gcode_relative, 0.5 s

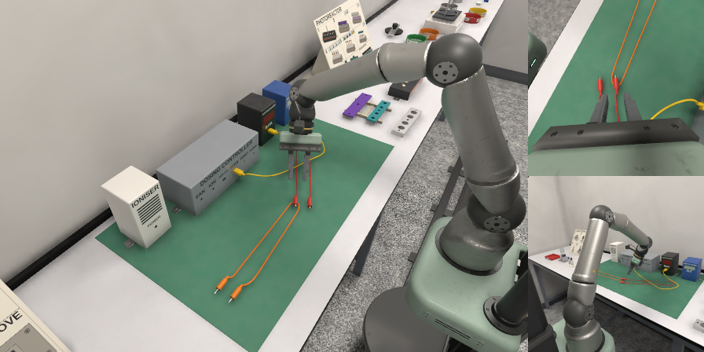R 504 122 871, -25 44 -87, 87 49 0, 28. Base. Camera 177 762 1525, 42 -61 -68, -82 -57 0

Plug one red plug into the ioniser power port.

G91 G1 X-4.4 Y7.8 Z-11.7 A0.9 B0.5 C0.7 S27.8
